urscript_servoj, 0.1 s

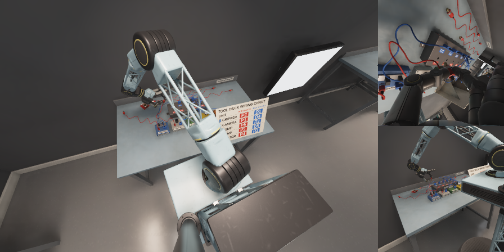R joints -13 54 14 88 129 -71 -55, 742 101 1019, -3 -65 -76, 35 -72 60, 6, tips 0 8 163, 30 125 156, 0 37 181, -30 127 155. Torso joints 654. Camera 3 176 1790, 49 -21 -85, -40 -92 0
servoj([-0.2207, 0.9380, 0.2460, 1.5420, 2.2587, -1.2413, -0.9676])
rq_move(245)
set_thumb([0.000, 0.008, 0.163])
set_index([0.030, 0.125, 0.156])
set_middle([0.000, 0.037, 0.181])
set_ring([-0.030, 0.127, 0.155])
set_torso([0.654])

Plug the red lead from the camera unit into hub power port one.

servoj([-0.1826, 0.9526, 0.2591, 1.5453, 2.2741, -1.2752, -1.0957])
rq_move(255)
set_thumb([0.000, 0.012, 0.160])
set_index([0.030, 0.127, 0.155])
set_middle([0.000, 0.026, 0.178])
set_ring([-0.030, 0.126, 0.156])
